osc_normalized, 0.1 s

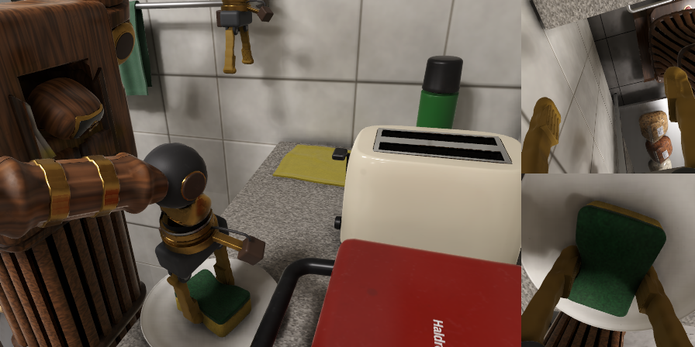R 439 -125 36, 0 17 -99, -30 -94 -16, 52. L 284 402 248, -1 -1 -100, 0 -100 1, 100. Camera 663 -480 430, -32 83 -45, 94 34 -5

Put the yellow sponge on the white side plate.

[0.000, -0.001, 0.002, 0.000, 0.000, 0.000, -0.70, 0.044, -0.033, -0.043, -0.004, 0.003, 0.097, -0.20]
